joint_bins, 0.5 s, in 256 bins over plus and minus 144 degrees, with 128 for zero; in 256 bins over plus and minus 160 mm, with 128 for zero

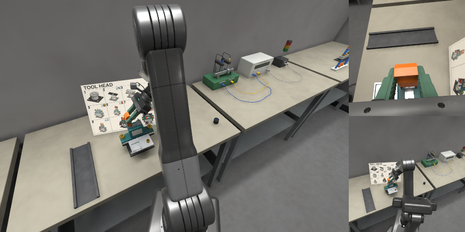R joints -25 38 83 51 78 58, 414 308 222, -45 62 -64, 81 59 1, 32. Torso joints 539. Base. Camera -86 13 736, 72 10 -68, 14 -99 0

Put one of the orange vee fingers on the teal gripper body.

128 128 128 128 128 128 0 128 128 128 128
